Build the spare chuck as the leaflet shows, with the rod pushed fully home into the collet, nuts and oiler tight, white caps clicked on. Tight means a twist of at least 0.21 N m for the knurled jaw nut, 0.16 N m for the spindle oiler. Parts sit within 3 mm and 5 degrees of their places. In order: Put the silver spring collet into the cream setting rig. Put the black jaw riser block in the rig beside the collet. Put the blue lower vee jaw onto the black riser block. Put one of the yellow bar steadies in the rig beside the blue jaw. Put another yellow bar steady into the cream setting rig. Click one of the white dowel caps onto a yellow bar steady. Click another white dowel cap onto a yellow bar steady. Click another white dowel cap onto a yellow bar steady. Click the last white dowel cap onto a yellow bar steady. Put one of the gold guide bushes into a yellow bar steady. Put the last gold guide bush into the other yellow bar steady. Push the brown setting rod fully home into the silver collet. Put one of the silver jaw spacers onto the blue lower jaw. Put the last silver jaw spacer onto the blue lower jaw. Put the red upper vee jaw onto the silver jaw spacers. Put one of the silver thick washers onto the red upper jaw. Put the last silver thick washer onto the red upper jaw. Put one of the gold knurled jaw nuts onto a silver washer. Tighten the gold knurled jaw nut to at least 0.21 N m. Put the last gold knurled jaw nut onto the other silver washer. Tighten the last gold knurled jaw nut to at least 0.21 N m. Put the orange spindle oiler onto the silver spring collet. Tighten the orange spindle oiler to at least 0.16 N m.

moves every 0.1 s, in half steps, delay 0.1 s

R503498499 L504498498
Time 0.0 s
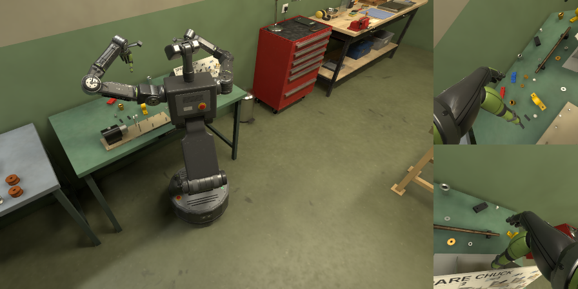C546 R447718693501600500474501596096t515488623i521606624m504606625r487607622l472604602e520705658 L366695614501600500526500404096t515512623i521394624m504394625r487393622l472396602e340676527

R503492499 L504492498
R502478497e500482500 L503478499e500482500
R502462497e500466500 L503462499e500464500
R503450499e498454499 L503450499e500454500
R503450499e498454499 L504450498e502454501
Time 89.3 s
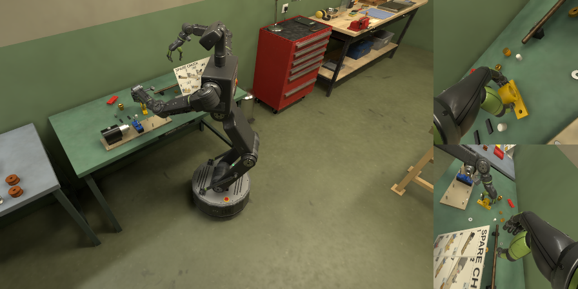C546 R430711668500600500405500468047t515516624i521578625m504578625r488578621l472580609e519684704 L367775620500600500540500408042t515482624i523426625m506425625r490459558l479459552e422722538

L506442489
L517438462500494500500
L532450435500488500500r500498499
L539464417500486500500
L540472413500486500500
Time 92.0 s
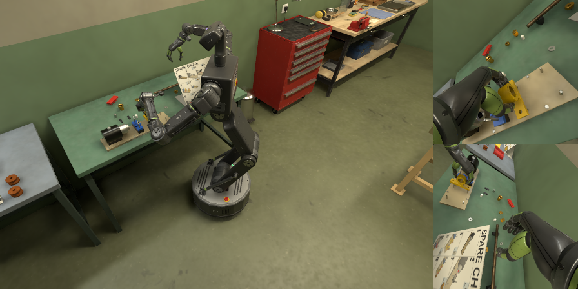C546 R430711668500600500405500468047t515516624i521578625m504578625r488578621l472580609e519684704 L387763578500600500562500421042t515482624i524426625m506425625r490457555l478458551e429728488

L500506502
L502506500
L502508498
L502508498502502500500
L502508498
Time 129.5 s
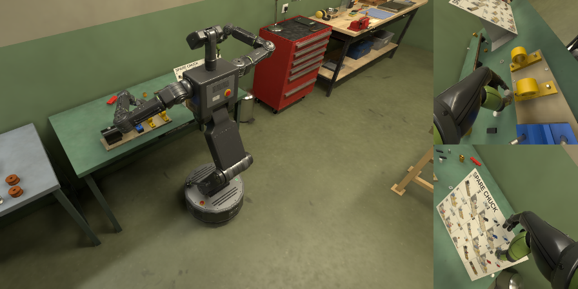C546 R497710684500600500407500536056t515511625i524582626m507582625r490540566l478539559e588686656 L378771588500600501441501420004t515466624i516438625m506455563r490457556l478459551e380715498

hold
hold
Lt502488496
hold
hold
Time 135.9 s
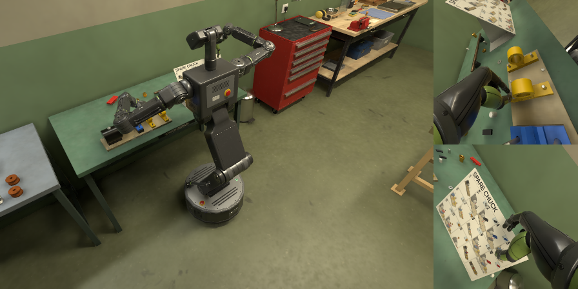C546 R497710684500600500407500536056t515511625i524582626m507582625r490540566l478539559e588686656 L380773587500600502441502419000t515462624i516444626m507457574r490460566l479461560e381715496

hold
L501500498497500500500t499502500i499496501
L500480497t500512500i499485500
L500454497t500515499i498484499
L500430497500494500500t500509500i499492499
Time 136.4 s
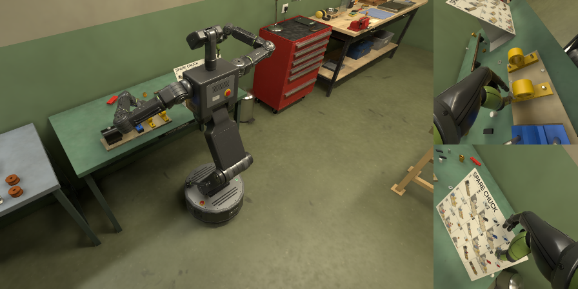C546 R497710684500600500407500536056t515511625i524582626m507582625r490540566l478539559e588686656 L380767587500600501441501419015t515473624i515430625m507456574r490460566l479461560e380713496

L501420496500486500500t500502500i500500499
L497416495499478502500i500503500
L494418495500472500500
L490418497500468500500
L490420497498466499500i500501500
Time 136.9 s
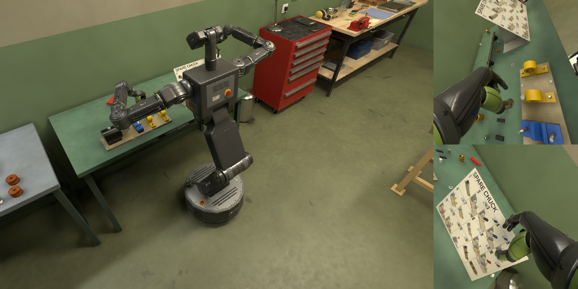C546 R497710684500600500407500536056t515511625i524582626m507582625r490540566l478539559e588686656 L377744586500600500463500407014t515474624i515432625m507457574r490460566l479461560e380702491

L491422495498466499500
L491422495500466500500
L489422494499466502500
L492422494499466502500
L491424495500466500500
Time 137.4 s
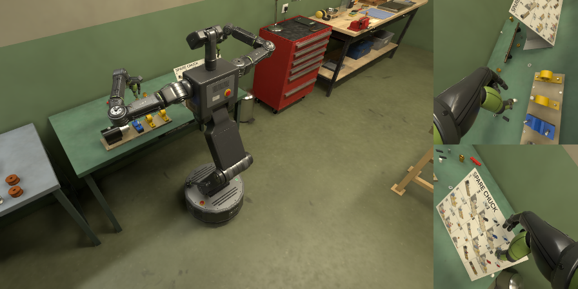C546 R497710684500600500407500536056t515511625i524582626m507582625r490540566l478539559e588686656 L375725585500600499491499400014t515474624i515433625m507457574r490460566l479461560e380696490

L491426495500468500500
L491436495500472500500
L494450495500476500500
L498468496500486500500
L501486498
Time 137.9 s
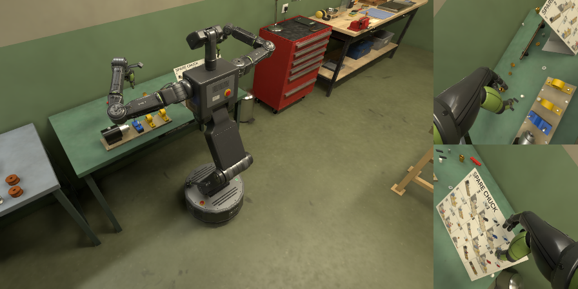C546 R497710684500600500407500536056t515511625i524582626m507582625r490540566l478539559e588686656 L373710585500600499515499401014t515474624i515433625m507457574r490460566l479461560e378696494

hold
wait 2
Rt500499500i499502500m500498499
Rt500493501i497509501m499485493
Rt500485500i495517500m498471478
Rt500481499i494516499m499467463
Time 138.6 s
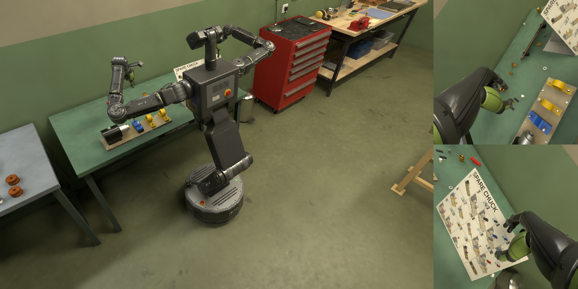C546 R497710684500600500407500536060t515503625i521592627m505564616r490540566l478539559e588686656 L372710585500600499515499401014t515474624i515433625m507457574r490460566l479461560e377697495

Rt500485497i494513497m501479463
Rt500491498
Rm501497490
Rm500499494
Rm500500496 L501498498500498500500
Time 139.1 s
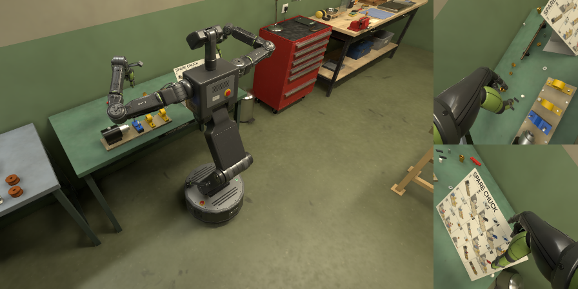C546 R497710684500600500407500536071t515488623i515605624m506543577r490540566l478539559e588686656 L372710585500600499515499401014t515474624i515433625m507457574r490460566l479461560e377697495

R507490503500502500500t500515502i500484502m500501497
R523470516500510500500t500517502i500482502
R539452529500516500500t500514501i500485501
R551444539500522500500t500509500i500489500
R554452544500524500500t500509500i500489500 L503498497
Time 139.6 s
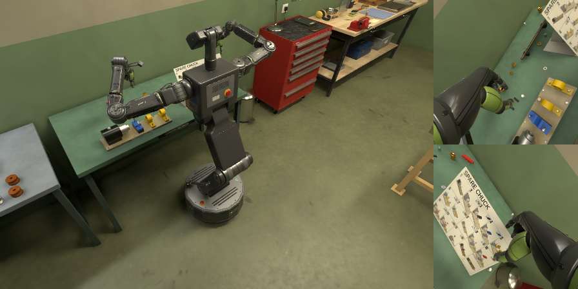C546 R504702690500600500412500547044t515506625i515585626m506544574r490540566l478539559e589685655 L372710585500600499515499401014t515474624i515433625m507457574r490460566l479461560e377697495

R549474542500524500500t500511500i500489500
R544490538500522500500t500510500i500495500
R542498537500524500500t500508500i500496500
R541500536500526500500t500502499i500493499
R536504532501524498500t500501500i500498500
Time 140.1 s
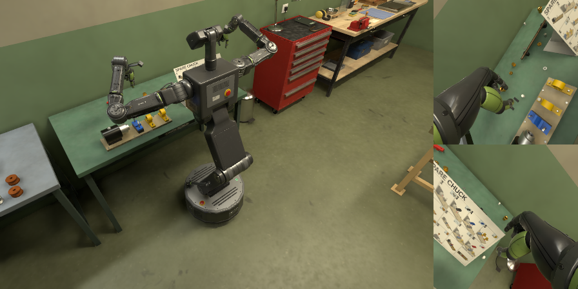C546 R517699703500600500426500567024t515518624i515572625m506544574r490540566l478539559e592686653 L373710585500600499515499401014t515474624i515433625m507457574r490460566l479461560e377697495

R531520528501520498500t500505499i500495499
R526554521500516500500t500502500i500502500
R522582518500512500500
R516596513
R512598510503502500500
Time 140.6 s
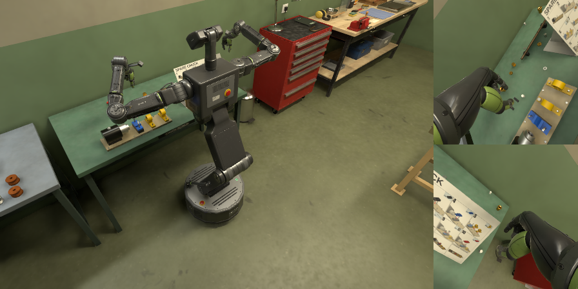C546 R523715708500600499434501575023t515521624i515573625m506544574r490540566l478539559e597689647 L373710585500600499515499401014t515474624i515433625m507457574r490460566l479461560e377697495

R511600509503504500500
R511598509 L500498497
R512598507500502500500e508508491
R511598509500502500500 Le500498500
R511598509502504501500
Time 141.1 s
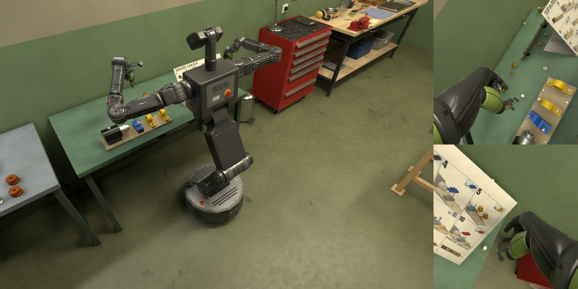C546 R526743711501600499436501577023t515521624i515574625m506544574r490540566l478539559e599690644 L372710585500600499515499401014t515474624i515433625m507457574r490460566l479461560e377697495

R511596509
R511600509500502500500
R509592508500502500500
R508574506
R507550503503502500500
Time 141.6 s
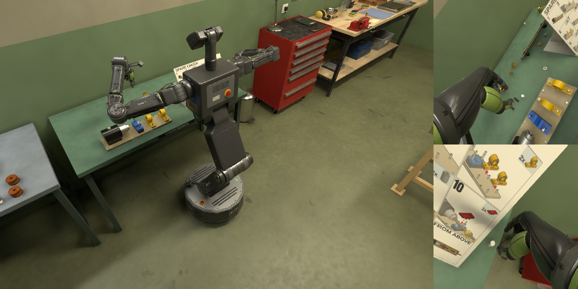C546 R528769713500600499437500578023t515521624i515574625m506544574r490540566l478539559e596691648 L372710585500600499515499401014t515474624i515433625m507457574r490460566l479461560e377696495

R504522501
hold
hold
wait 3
R500498497
R498498496
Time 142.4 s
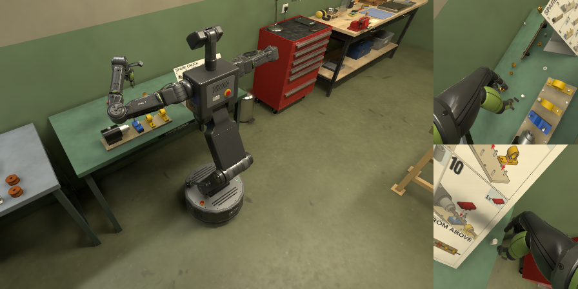C546 R529772714500600500438500578023t515521624i515574625m506544574r490540566l478539559e595691649 L372710585500600499515499401014t515474624i515433625m507457574r490460566l479461560e377696495

R497498497
hold
hold
hold
R501524493
R502550491499500502500
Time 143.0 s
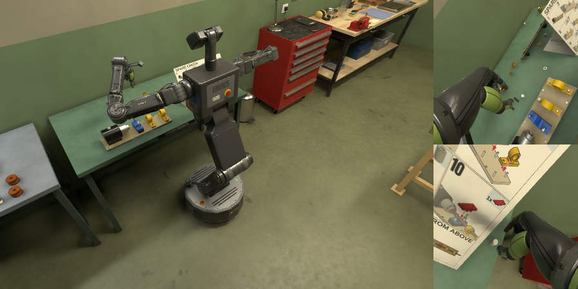C546 R528772714500600501438500578023t515521624i515574625m506544574r490540566l478539559e594692650 L372710585500600499515499401014t515474624i515433625m507457574r490460566l479461560e377696495

R501554493
R500544497500500500500
R500524497
hold
R501498498
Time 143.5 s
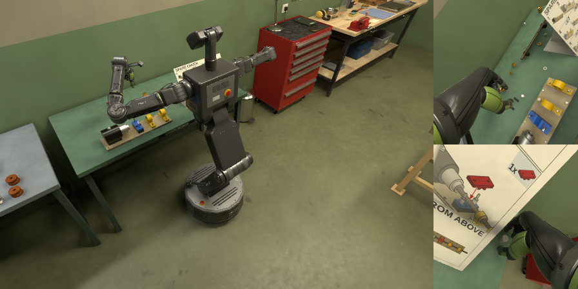C546 R528784712500600500438500578023t515521624i515574625m506544574r490540566l478539559e591694653 L372710585500600499515499401014t515474624i515433625m507457574r490460566l479461560e377696495

Rt500505500i500496500
hold
Rt500505500i500496500
Rt500504500i499496500
Rt500504500i499496500
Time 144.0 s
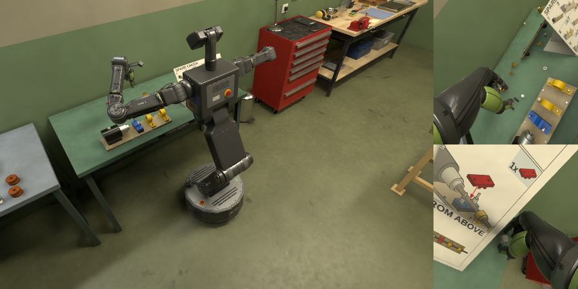C546 R528784712500600500438500578016t515526624i515570625m506544574r490540566l478539559e591694653 L372710585500600499515499401014t515474624i515433625m507457574r490460566l479461560e377696495

Rt500504500i500496500
Rt500504500i500495500
Rt500504500i500495500
Rt500504500i500495500
Rt500504500i501495500
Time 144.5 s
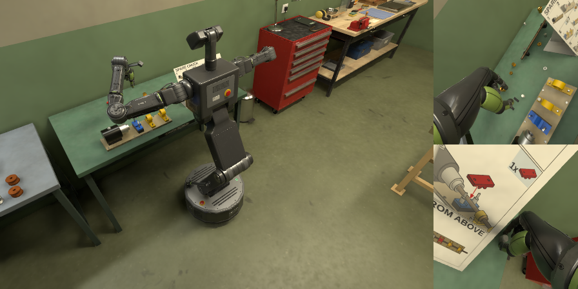C546 R528784712500600500438500578006t515532625i515563626m506544574r490540566l478539559e591694653 L372710585500600499515499401014t515474624i515433625m507457574r490460566l479461560e377696495

Rt500502499i500497499
Rt500507497i501492497m500500499r500500499l501500499
Rt501513496i502488496m500500497r500500497l501500497
Rt501515496i502487496
Rm500500497r500500497l500500497
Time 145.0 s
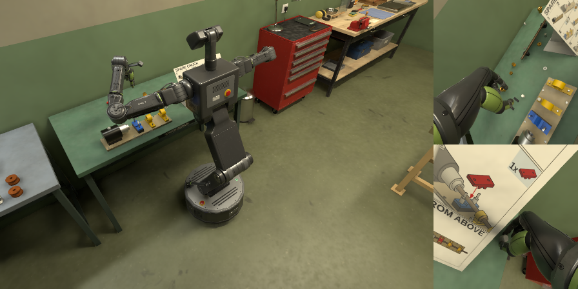C546 R528784712500600500438500578004t515533624i516561625m506544572r490540564l479540557e591694653 L372710585500600499515499401014t515474624i515433625m507457574r490460566l479461560e377696495

R500492497m500500497r500500497
R500464497m500500497r500500497l500501498
R500432497m500500497r500500497l501501498
R495408493500498500500
R492396488i502486495m500500497r500501497l500501498
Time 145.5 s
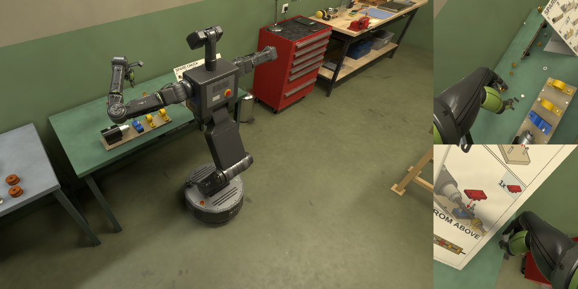C546 R528774712500600500438500578004t515534624i515561625m506544568r490540560l479540554e595691649 L372710585500600499515499401014t515474624i515433625m507457574r490460566l479461560e377696494

R490390487500496500500
R489390488m500500497l500500498
R489392488499496502500
R489392488t502513496i502487496m500501498r499501499l500501499
R487392487498496499500
